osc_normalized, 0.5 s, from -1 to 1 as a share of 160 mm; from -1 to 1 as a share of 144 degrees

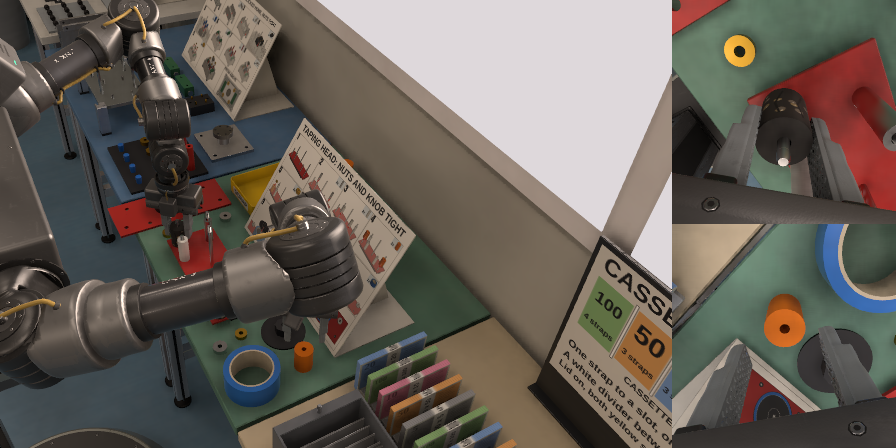R 493 -223 94, 0 0 -100, -87 50 0, 52. L 394 187 55, 0 0 -100, 77 -64 0, 34. Camera 105 -903 1064, 40 63 -66, 87 -49 6

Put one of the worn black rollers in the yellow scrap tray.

[0.000, 0.000, 0.000, 0.000, 0.000, 0.000, 0.06, 0.003, 0.001, 0.357, 0.000, 0.000, 0.000, 0.99]
